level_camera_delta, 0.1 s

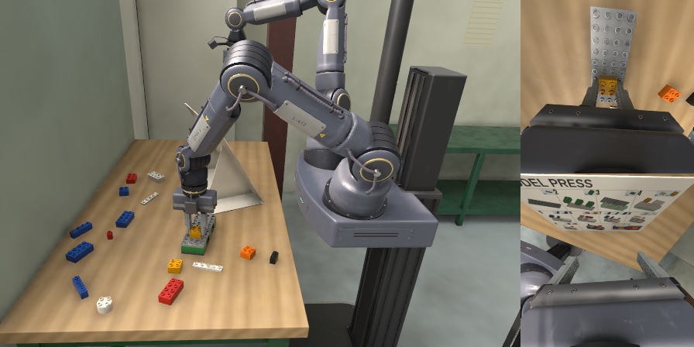R -76 278 1300, 0 100 0, -53 -1 85, 110. L -154 587 846, 0 100 0, 99 0 -11, 30. Base. Camera 1439, 2 43 90, 100 -4 0

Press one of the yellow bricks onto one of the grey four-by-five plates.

R499500500 L499500500500500500515 B500500500
